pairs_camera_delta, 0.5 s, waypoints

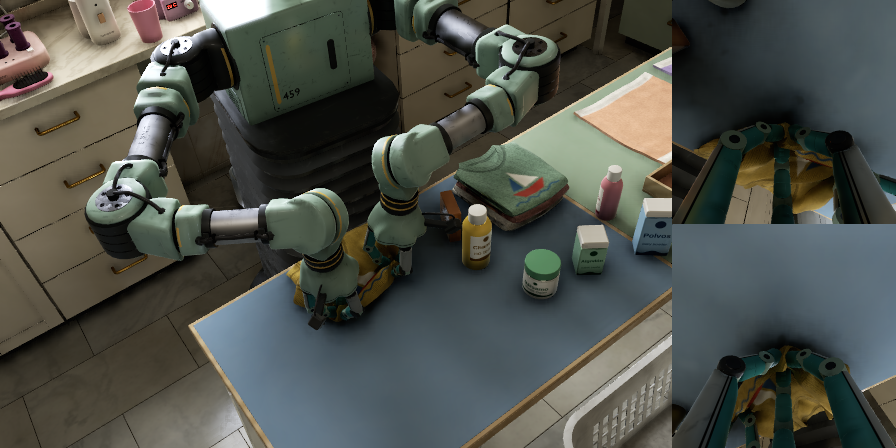R 5 141 1088, 15 62 77, -76 -43 49, 6, tips 0 -12 146, 7 5 145, -11 6 145. L 100 71 1143, 0 69 72, 33 68 -66, 6, tips 0 13 145, 10 -3 143, -7 -7 144. Base. Camera 1704, -12 -71 -70

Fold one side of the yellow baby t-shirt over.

R: position x=-1 y=+3 z=-4 grip=+28 thumb thumb_x=+0 thumb_y=-14 thumb_z=+0 index index_x=+16 index_y=+8 index_z=+2 middle middle_x=-13 middle_y=+8 middle_z=+1 | L: position x=+4 y=-1 z=-2 grip=+29 thumb thumb_x=+0 thumb_y=+14 thumb_z=+1 index index_x=+14 index_y=-11 index_z=+3 middle middle_x=-16 middle_y=-6 middle_z=+3
